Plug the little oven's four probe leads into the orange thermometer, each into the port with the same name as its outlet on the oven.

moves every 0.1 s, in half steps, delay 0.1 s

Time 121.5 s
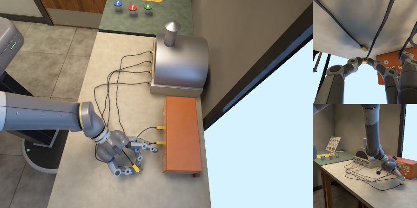C563 R493670268555571456566496575011t500481676i530600674m500515678r470595676e404539273

R499500499i500503498m500495498r500508496
Ri500506496r500509495
R500500500t500504499i500507496m500496499r500509495
Rt500503499i500507496r500508495
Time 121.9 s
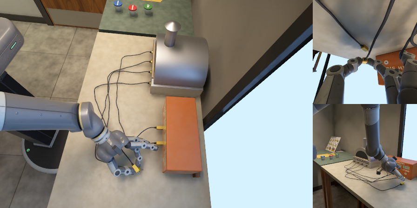C563 R493670268555571456565497576011t500481676i530603672m500515678r470604672e404539273

Ri500507496m500496499r500506496
Ri500507496m500496499r500506496
R503498500i500507496m500497499r500506496
Rt500502499i500507496r500506496
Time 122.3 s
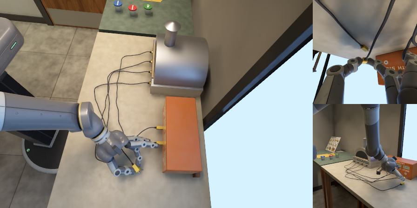C563 R493670268555571456565497576012t500481676i530611667m500516679r470612667e404539273

Ri500505496r500505496
Ri500504497m500497499r500504497
Ri500504496r500503497
Rt500503499m500496499r500503498
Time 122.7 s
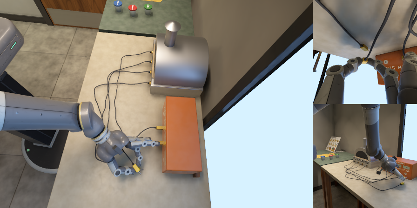C563 R493669268555571456565496576012t500480676i530616665m500516679r470618663e404539273

R499500501500498500500t500508498i500505496m500489496r500501500
R500498503500492500500t500514495i500502498m500479491r500495504
R501496501500488500500t500517493i500498502m500474488r500492506
R501496501503486500500i500494505r500492506
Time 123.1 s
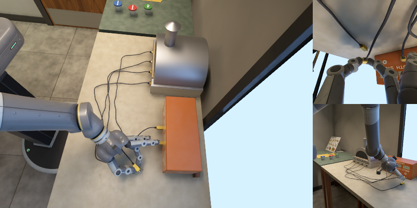C563 R493669269557571458562496578009t500482676i530618663m500515678r470617664e403539273

R503496503503484500500t500517493i500492506r500492505
R504494504500482500500t500513495i500493505m500480491r500492505
R504494504501482499500t500509497i500495503m500486495r500492505
R504494504503480500500r500492505e473502482
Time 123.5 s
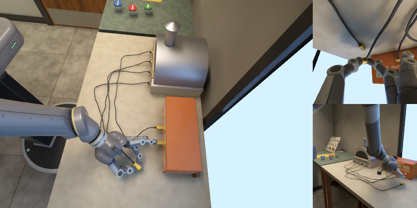C563 R494668270561571466552496585009t500482676i530607671m500515678r470607670e400538271

R506496503503478500500t500511496m500484493r500493504
R507500505501478499500t500513495m500481492
R507502505501478499500t500515494m500478490
R508502503501476501500m500477490r500498501
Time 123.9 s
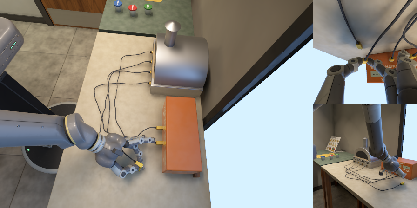C563 R495668271566572477537495593009t500482676i530602674m500515678r470599675e395538267

R510502502501476501500t500516493m500475488
R511502503503478500500t500518492m500472486r500498501
R511502503503478500500
R514504504501478499500t500519491m500471485
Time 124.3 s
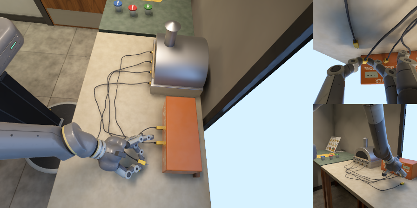C563 R497668272568573490521494598009t500482676i530602674m500514678r470598675e391541264

R515504505501478499500r500499500
R515504502503478500500
R515504502503480500500
R517504504501482499500r500498501
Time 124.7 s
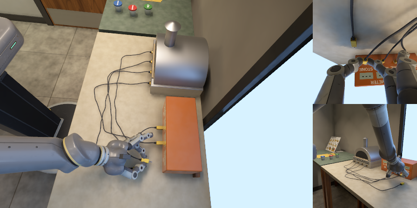C563 R501669273569573502504493600008t500483676i530602674m500515678r470596676e388546260

R520506504501484499500
R524508503501484501500
R524510503501486501500
R521510502501488499500
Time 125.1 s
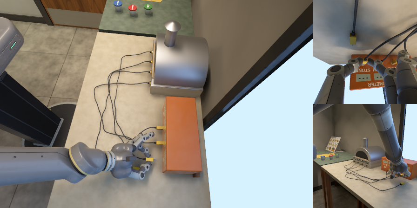C563 R505671274568573512491492599008t500483676i530602674m500515678r470595677e388552258

R513506502
R503502500500498500500
R501500501
hold
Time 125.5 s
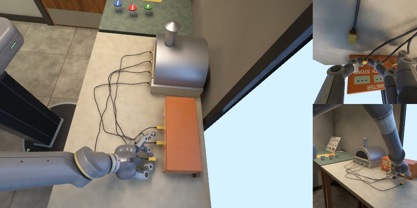C563 R507672274567573515487492599008t500483676i530602674m500515678r470595677e389556257

Rt500516493m500475488
hold
hold
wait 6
R503498500
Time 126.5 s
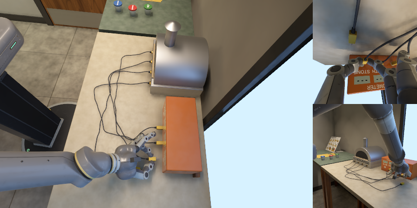C563 R508672274567573515487492599009t500483676i530602674m500515678r470595677e389556257

R506498497
R509500498
R510500499
R510500499
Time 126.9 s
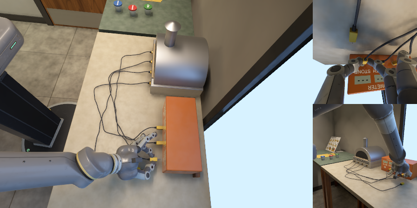C563 R509672274567573515487492599009t500483676i530602674m500515678r470595677e390556257

R507500499
hold
hold
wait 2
R500500500501500501500
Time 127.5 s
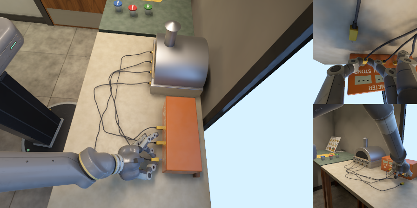C563 R510672273567573515487492599008t500483676i530602674m500515678r470595677e391557258

hold
hold
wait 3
R499500499t500511496i500505497m500482492r500499500
Rt500508497m500486494
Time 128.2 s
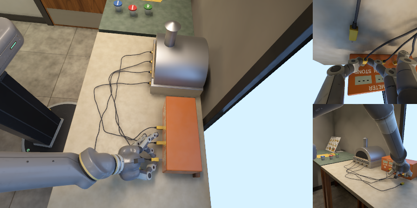C563 R510672273567573515487491599009t500483676i530602674m500515678r470595677e391557258

hold
Ri500504497
Rr500501500
R499500501
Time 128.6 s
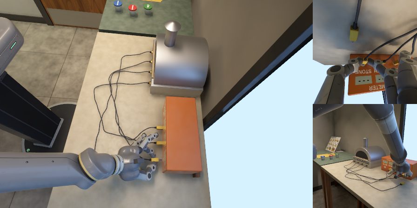C563 R510672273567573515487491599009t500482676i530604673m500515678r470593677e391557258

hold
hold
R501498499
R503496500
R504496502
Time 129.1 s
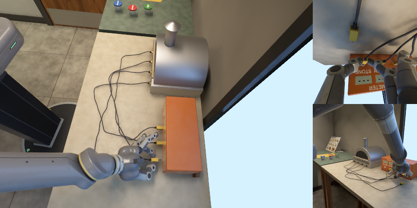C563 R510672273567573515487491599009t500482676i530602674m500515678r470595677e391557258

R504498502
R506500500
R506500500
R506500500
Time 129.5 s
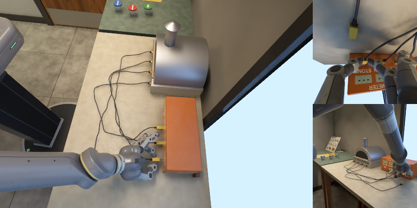C563 R511672273567573515487491599009t500482676i530602674m500515678r470595677e392556258

R506500500
R506498500
R506498500
R507500499t500509497m500485494
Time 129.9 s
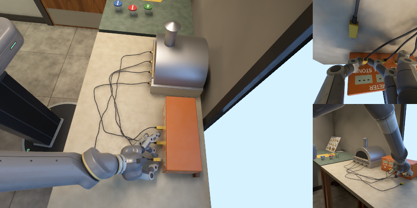C563 R512672273567573515487491599009t500482676i530602674m500515678r470595677e393557259

R507500499t500511495m500482492
Rt500513495m500479491
R507498502t500515494m500476489
Rt500517493m500473487
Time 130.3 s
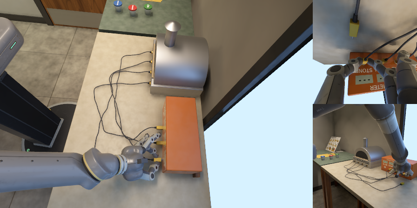C563 R513672273567573515487491599009t500483676i530602674m500515678r470595677e393557259

Rt500518492m500471485
R503500500m500470485
hold
Rt500518492
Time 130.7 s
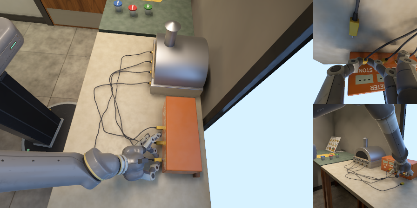C563 R513671273567573515487491599008t500483675i530602674m500515678r470595677e394557259

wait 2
R504500502t500520491m500468483
Rt500521490m500466482
R506502503
R507504502m500465481
hold
R507502502
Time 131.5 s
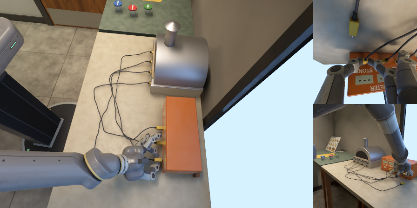C563 R514672273567573515487491599008t500483675i530602674m500515678r470595677e394557259

R508502503
R510504502
R510502502
R511502503
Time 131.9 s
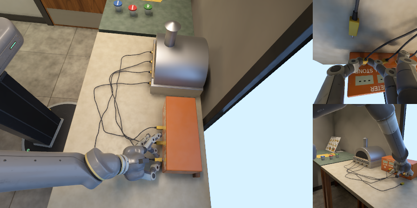C563 R514672273567573515487491599008t500484675i530602674m500515678r470595677e395558259

R513502502
R513502502
R515502502
hold
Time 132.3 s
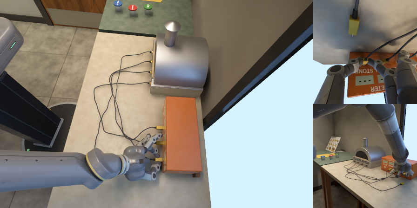C563 R515672273567573515487491599008t500484675i530602674m500515678r470595677e395558259

R511502501
R513502502
hold
hold
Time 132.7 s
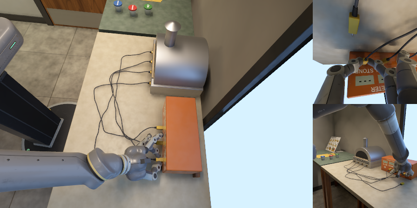C563 R515672273567573515487491599008t500484675i530602674m500515678r470595677e396558260

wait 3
R510502502
R506500503
R504500502
R501500501
hold
hold
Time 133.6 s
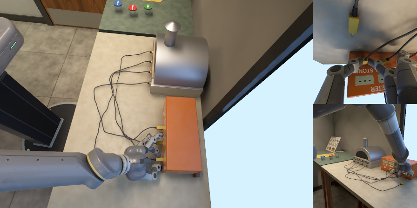C563 R515672273567573515487491599008t500484675i530602674m500515678r470595677e395558259

Rt500509497i500503498m500487495
R501500501t500499500i500501500m500499500
Rt500501500m500499500
R499500501t500501500
hold
R499500501m500499499r500502499
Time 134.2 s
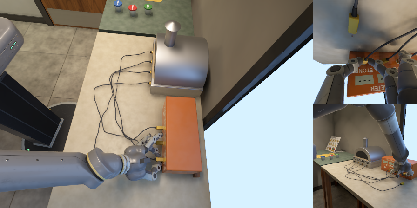C563 R515672273567573515487491599012t500482676i530602674m500517679r470595677e395558259

R497500503t500502499i500504498r500506497
R496498501m500498499
Rt500503499r500504498
hold
Rm500497499
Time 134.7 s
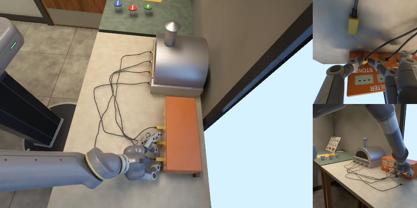C563 R515672273567573515487491599012t500482675i530604673m500517679r470600674e395557259

hold
Rt500504498
Rm500496498
hold
Rt500504498
Rt500502499i500520485m500495498r500524484
Rt500501500i500508495m500497499r500512493
Rt500501500i500496502m500500501r500495503
Rt500499500i500490507m500502500r500487508
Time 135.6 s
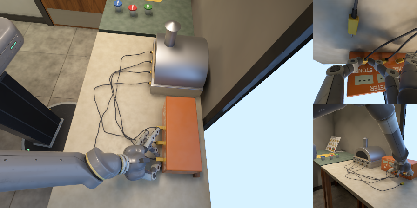C563 R515672274567573515487491599012t500481675i530615665m500517678r470614666e395557259

Rt500497500i500493505m500503500r500488507
Rt500496500m500504500
Rt500493500i500507495m500507500r500505497
Ri500513491r500515491
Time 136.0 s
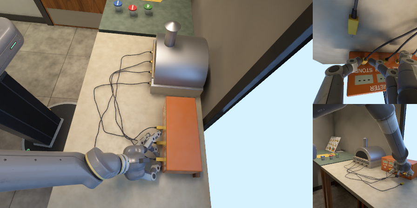C563 R514672274567573515487491599019t500478676i530604673m500520679r470600674e394557259

Ri500514490r500516490
Ri500514489r500513490
Ri500507494r500507494
R497494500t500499500i500505495r500509492
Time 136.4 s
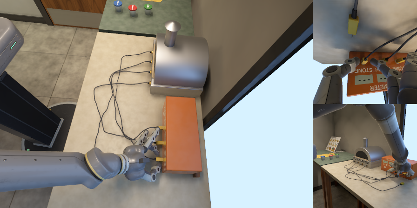C563 R514672274567573515487491599028t500474676i530619662m500525679r470616664e394557259

R496486501i500505496r500508493
R493476501
R490472501r500505496
R487478498499502501500i500505496
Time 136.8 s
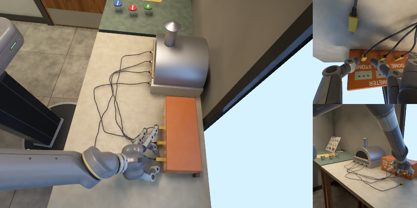C563 R513668274567573515487491599029t500473676i530621660m500525679r470620661e393555259

R482490495497506503500r500504496
R474498486497510506500i500502498
R466502477495512507500
R462502475495512507500
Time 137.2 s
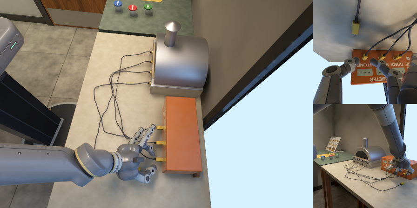C563 R508666271565575510493493600029t500473676i530625657m500525679r470624657e392548261

R459504478497512508500
R461506481497510508500
R464510490495510507500
R466518495495508507500
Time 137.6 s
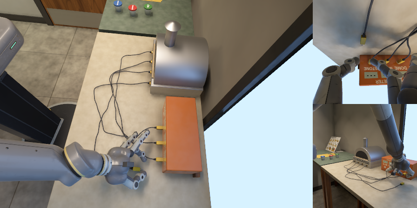C563 R499667266562579502502496600029t500473676i530625657m500525679r470625657e391540265

R469524498495508507500
R476528500497508506500
R486528502
R493526501499502501500e507516496
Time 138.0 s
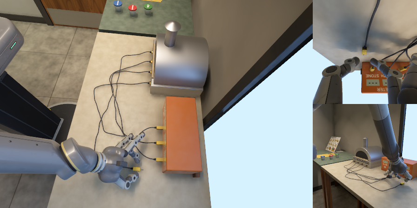C563 R493673266559581497508498600029t500473676i530625657m500525679r470625657e394538268

R496524501
R498518504
R501508501
hold
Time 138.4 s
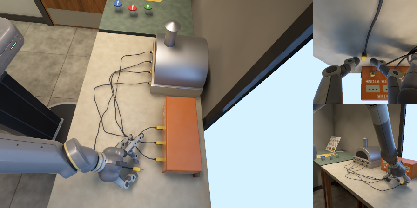C563 R493677267559581496508499600029t500473676i530625657m500525679r470625657e395541266

hold
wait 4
R500502497
R502504496
R502506496
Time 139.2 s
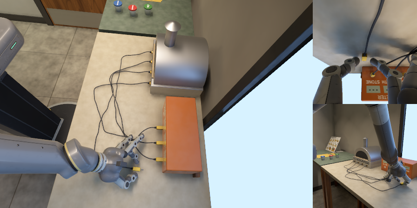C563 R493678266558581496508499600029t500473676i530625657m500525679r470625657e396541266

R501508499
R500508500
R500506500
R499506501
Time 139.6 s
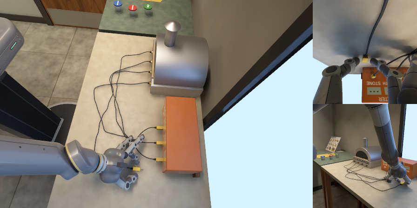C563 R493679266559581496508499600029t500473675i530625657m500525679r470625657e396543266

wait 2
Rt500507501m500494500
Rt500509501
Rt500504500m500494499
Rt500506499m500494499
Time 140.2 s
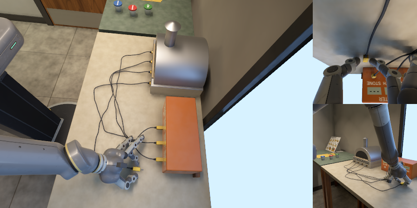C563 R493679265559581495508500600022t500476676i530625656m500522679r470625657e396543266

Ri500498502m500495498r500499501
Rt500507498i500493506m500493498r500494505
Rm500494498r500493506
Ri500493506r500492506
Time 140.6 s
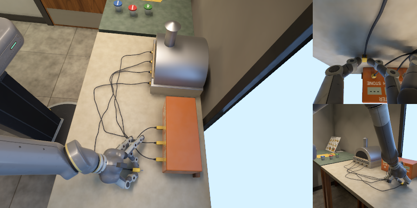C563 R493679265559581495508500600013t500479676i530624658m500515677r470623658e396543266

Ri500492506m500496499r500492506
Rr500492506
Rt500505499i500492506r500492505
Ri500492506r500492505
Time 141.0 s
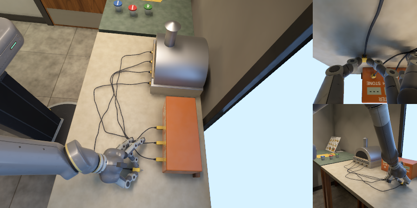C563 R493679266559581496508499600011t500480676i530619662m500514677r470613666e396543266

Rr500492505
Ri500492506m500495498r500493504
Rt500505498r500494504
Rr500496502
